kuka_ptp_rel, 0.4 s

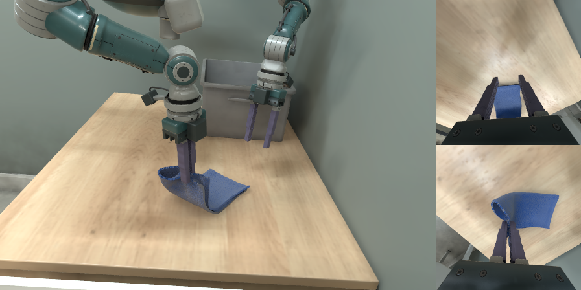R joints 58 36 -90 89 -111 65 -131, 323 -121 94, -1 15 -99, -11 98 15, 5. L joints 78 38 -120 100 73 -48 -14, 302 135 101, 2 -14 -99, 99 12 0, 45. Torso joints 511. Camera 776 -546 447, -61 68 -41, 71 69 9

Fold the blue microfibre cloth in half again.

R: PTP_REL {A1 1.34, A2 -5.63, A3 -0.02, A4 1.35, A5 -1.55, A6 3.26, A7 6.78}
R: GRIP(0.3)
L: PTP_REL {A1 -0.05, A2 -0.12, A3 0.03, A4 -0.04, A5 -0.03, A6 0.02, A7 0.10}
